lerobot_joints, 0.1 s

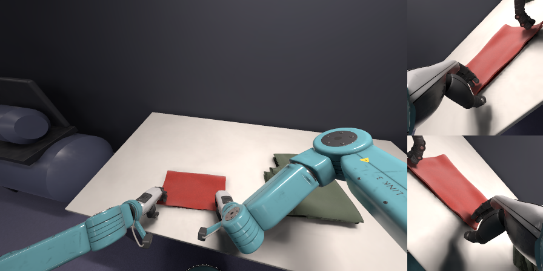R joints 85 19 -124 131 -155 88 -52, 329 -58 845, -3 5 -100, 100 1 -3, 36, tips 15 21 124, 21 72 126, 4 73 125. L joints 14 53 -52 138 4 -67 56, 348 166 843, 8 -6 -100, -96 26 -9, 37, tips 15 -21 124, 21 -73 125, 4 -73 125. Torso joints 325. Base. Head 0 42. Camera 146 0 1387, 74 0 -67, 0 -100 0
{"right_j1.pos": 85.5, "right_j2.pos": 18.5, "right_j3.pos": -124.3, "right_j4.pos": 130.7, "right_j5.pos": -155.1, "right_j6.pos": 88.4, "right_j7.pos": -51.8, "right_grip.pos": 38, "right_thumb_x.pos": 14.6, "right_thumb_y.pos": 21.3, "right_thumb_z.pos": 124.5, "right_index_x.pos": 21.0, "right_index_y.pos": 72.3, "right_index_z.pos": 125.5, "right_middle_x.pos": 4.0, "right_middle_y.pos": 72.7, "right_middle_z.pos": 125.3, "left_j1.pos": 14.3, "left_j2.pos": 52.6, "left_j3.pos": -51.7, "left_j4.pos": 137.6, "left_j5.pos": 3.9, "left_j6.pos": -67.4, "left_j7.pos": 56.5, "left_grip.pos": 38, "left_thumb_x.pos": 14.7, "left_thumb_y.pos": -21.1, "left_thumb_z.pos": 124.3, "left_index_x.pos": 21.2, "left_index_y.pos": -73.0, "left_index_z.pos": 125.2, "left_middle_x.pos": 3.7, "left_middle_y.pos": -73.1, "left_middle_z.pos": 125.3, "t1.pos": 324.6, "forward.pos": 0.0, "left.pos": 0.0, "turn_left.pos": 0.0, "pan.pos": 0.1, "tilt.pos": 42.1}

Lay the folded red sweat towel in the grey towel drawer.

{"right_j1.pos": 87.1, "right_j2.pos": 18.8, "right_j3.pos": -122.8, "right_j4.pos": 132.9, "right_j5.pos": -152.8, "right_j6.pos": 89.7, "right_j7.pos": -52.0, "right_grip.pos": 42, "right_thumb_x.pos": 14.6, "right_thumb_y.pos": 19.3, "right_thumb_z.pos": 124.5, "right_index_x.pos": 21.0, "right_index_y.pos": 74.5, "right_index_z.pos": 125.5, "right_middle_x.pos": 4.0, "right_middle_y.pos": 73.8, "right_middle_z.pos": 125.3, "left_j1.pos": 15.4, "left_j2.pos": 53.2, "left_j3.pos": -50.7, "left_j4.pos": 140.3, "left_j5.pos": 6.0, "left_j6.pos": -70.1, "left_j7.pos": 56.1, "left_grip.pos": 42, "left_thumb_x.pos": 14.8, "left_thumb_y.pos": -18.9, "left_thumb_z.pos": 124.3, "left_index_x.pos": 21.2, "left_index_y.pos": -75.0, "left_index_z.pos": 125.2, "left_middle_x.pos": 3.7, "left_middle_y.pos": -75.1, "left_middle_z.pos": 125.3, "t1.pos": 324.6, "forward.pos": -0.1, "left.pos": 0.0, "turn_left.pos": 0.0, "pan.pos": 0.0, "tilt.pos": 42.1}
